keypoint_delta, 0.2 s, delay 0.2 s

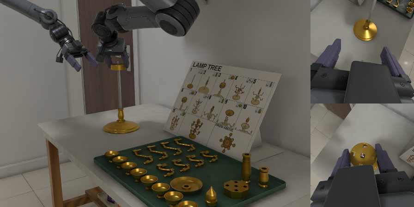R -148 186 1376, 14 74 66, 98 0 -21, 58. L -298 211 1509, 63 64 -43, -57 0 -82, 94. Base. Camera 450, -1 25 97, 100 2 0

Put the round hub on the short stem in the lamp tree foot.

R500510499511499499491499503 L500500500500500500500500500 B500500500
